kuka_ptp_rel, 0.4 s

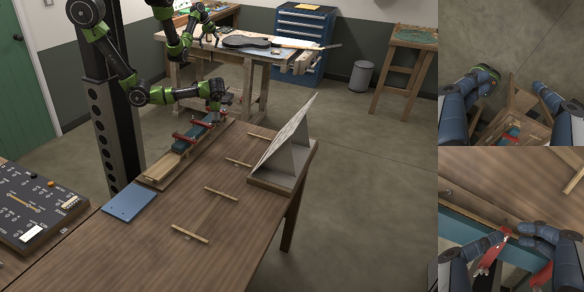R joints -32 18 82 40 -100 94, 466 100 979, 0 -1 -100, 58 -82 1, 20, tips 0 -19 129, 12 18 131, -12 18 131. L joints 98 19 111 39 -108 131, 79 701 1147, 0 0 -100, 87 50 0, 71, tips 0 45 145, 12 -43 146, -12 -44 146. Torso joints 782. Base. Camera 1129 -1088 1787, -39 72 -57, 88 48 2

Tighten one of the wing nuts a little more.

R: PTP_REL {A1 0.17, A2 -0.17, A3 -1.44, A4 -0.17, A5 1.12, A6 -1.18}
